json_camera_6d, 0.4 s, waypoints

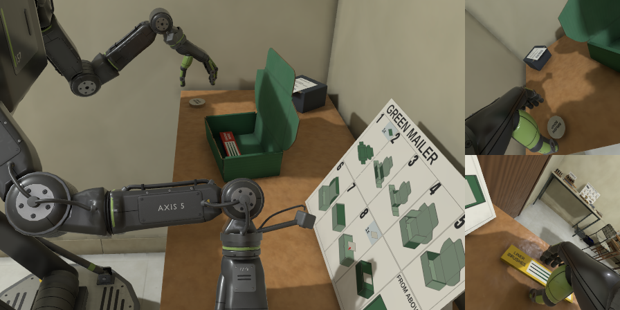R 29 290 688, -1 85 52, 4 52 -85, 60, tips 15 9 124, 21 84 126, 4 84 125, -13 85 122, -28 87 109. L -112 -238 1402, -2 85 53, -97 11 -22, 82, tips 15 2 124, 21 -95 126, 4 -95 125, -12 -95 121, -28 -95 107. Base. Camera 1422, 2 -85 -52
{"right": {"position": [0.029, 0.290, 0.688], "rotation": [0.999, -0.007, 0.038, 0.036, 0.524, -0.851], "gripper": 0.060, "thumb": [0.015, 0.009, 0.124], "index": [0.021, 0.084, 0.126], "middle": [0.004, 0.084, 0.125], "ring": [-0.013, 0.085, 0.122], "little": [-0.028, 0.087, 0.109]}, "left": {"position": [-0.112, -0.238, 1.402], "rotation": [0.242, 0.514, -0.823, -0.970, 0.110, -0.217], "gripper": 0.082, "thumb": [0.015, 0.002, 0.124], "index": [0.021, -0.095, 0.126], "middle": [0.004, -0.095, 0.125], "ring": [-0.012, -0.095, 0.121], "little": [-0.028, -0.095, 0.107]}, "base": [0.000, 0.000, 0.000]}

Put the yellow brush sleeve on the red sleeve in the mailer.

{"right": {"position": [0.029, 0.291, 0.689], "rotation": [0.999, -0.005, 0.040, 0.037, 0.528, -0.848], "gripper": 0.036, "thumb": [0.015, 0.021, 0.125], "index": [0.021, 0.073, 0.126], "middle": [0.005, 0.075, 0.125], "ring": [-0.013, 0.071, 0.122], "little": [-0.028, 0.073, 0.109]}, "left": {"position": [-0.112, -0.238, 1.402], "rotation": [0.239, 0.511, -0.826, -0.971, 0.113, -0.211], "gripper": 0.081, "thumb": [0.015, 0.002, 0.124], "index": [0.021, -0.095, 0.126], "middle": [0.004, -0.095, 0.125], "ring": [-0.012, -0.095, 0.121], "little": [-0.028, -0.097, 0.106]}, "base": [0.001, 0.000, 0.000]}
